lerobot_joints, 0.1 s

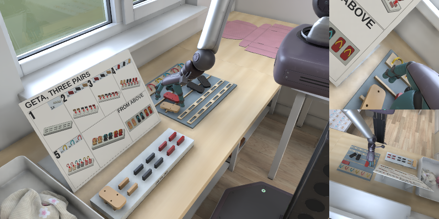R joints 22 79 29 109 16 -45 -45, 508 64 55, 3 0 -100, 100 7 3, 94, tips 15 -8 124, 24 102 125, 7 101 125, -10 40 66, -21 39 60. Torso joints 864. Base. Camera 58 839 703, 41 -67 -61, -85 -52 0
{"j1.pos": 22.3, "j2.pos": 79.4, "j3.pos": 29.4, "j4.pos": 108.7, "j5.pos": 15.6, "j6.pos": -44.6, "j7.pos": -44.8, "grip.pos": 98, "thumb_x.pos": 15.1, "thumb_y.pos": -8.0, "thumb_z.pos": 124.1, "index_x.pos": 23.6, "index_y.pos": 101.5, "index_z.pos": 125.3, "middle_x.pos": 6.8, "middle_y.pos": 101.2, "middle_z.pos": 125.3, "ring_x.pos": -9.7, "ring_y.pos": 40.3, "ring_z.pos": 65.9, "little_x.pos": -21.4, "little_y.pos": 39.1, "little_z.pos": 59.7, "t1.pos": 863.7, "forward.pos": 0.0, "left.pos": 0.0, "turn_left.pos": 0.0}

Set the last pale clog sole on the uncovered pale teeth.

{"j1.pos": 22.2, "j2.pos": 80.6, "j3.pos": 29.2, "j4.pos": 107.8, "j5.pos": 14.8, "j6.pos": -44.8, "j7.pos": -44.6, "grip.pos": 98, "thumb_x.pos": 15.2, "thumb_y.pos": -8.0, "thumb_z.pos": 124.1, "index_x.pos": 23.6, "index_y.pos": 101.5, "index_z.pos": 125.3, "middle_x.pos": 6.7, "middle_y.pos": 101.4, "middle_z.pos": 125.2, "ring_x.pos": -9.7, "ring_y.pos": 40.3, "ring_z.pos": 65.7, "little_x.pos": -21.2, "little_y.pos": 39.1, "little_z.pos": 59.8, "t1.pos": 863.7, "forward.pos": 0.0, "left.pos": 0.0, "turn_left.pos": 0.0}
